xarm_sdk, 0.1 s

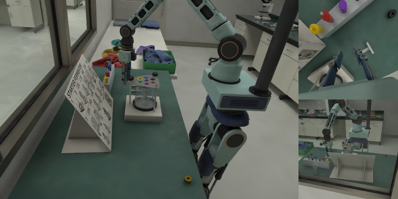R 502 -229 90, 0 0 -100, -34 -94 0, 46. Base. Camera 453 942 642, -7 -86 -50, -100 4 8
arm.set_servo_cartesian([501.6, -228.6, 90.5, 179.8, -0.1, -19.9])
arm.set_gripper_position(280)
base.move(0.0, 0.0, 0.0)

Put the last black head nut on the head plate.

arm.set_servo_cartesian([501.4, -229.2, 90.5, 179.9, -0.1, -20.0])
base.move(-1.7, -16.7, 0.0)
